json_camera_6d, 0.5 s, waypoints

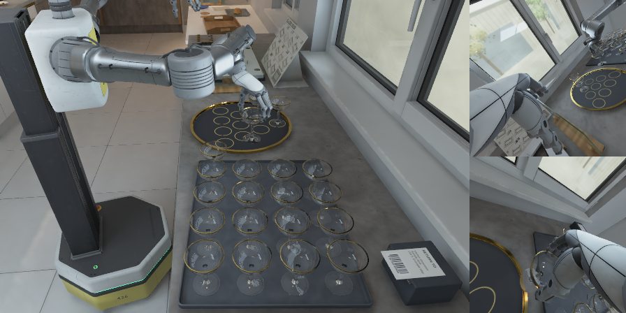R 67 -156 1132, -1 81 58, 83 33 -45, 78, tips 11 3 134, 25 94 136, 6 99 136, -12 97 131. L -227 -665 1484, 28 85 45, -87 3 48, 104, tips 9 10 133, 25 -112 135, 6 -113 135, -11 -113 131. Base. Camera 704, 0 -81 -58
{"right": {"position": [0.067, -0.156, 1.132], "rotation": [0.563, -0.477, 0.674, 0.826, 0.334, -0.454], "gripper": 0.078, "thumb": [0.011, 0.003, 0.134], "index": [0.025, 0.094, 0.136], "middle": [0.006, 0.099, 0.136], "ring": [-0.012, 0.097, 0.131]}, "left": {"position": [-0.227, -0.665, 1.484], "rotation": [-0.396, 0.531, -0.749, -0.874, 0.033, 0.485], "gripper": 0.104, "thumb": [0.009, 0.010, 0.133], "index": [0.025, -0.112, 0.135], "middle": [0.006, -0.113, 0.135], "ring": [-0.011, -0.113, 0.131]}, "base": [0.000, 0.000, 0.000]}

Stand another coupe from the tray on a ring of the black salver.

{"right": {"position": [0.087, -0.209, 1.209], "rotation": [0.542, -0.483, 0.688, 0.840, 0.317, -0.440], "gripper": 0.063, "thumb": [0.009, 0.013, 0.134], "index": [0.024, 0.088, 0.136], "middle": [0.006, 0.097, 0.135], "ring": [-0.011, 0.095, 0.131]}, "left": {"position": [-0.227, -0.666, 1.484], "rotation": [-0.396, 0.531, -0.750, -0.874, 0.034, 0.485], "gripper": 0.104, "thumb": [0.009, 0.010, 0.133], "index": [0.025, -0.112, 0.135], "middle": [0.007, -0.113, 0.135], "ring": [-0.011, -0.113, 0.131]}, "base": [0.000, 0.000, 0.000]}
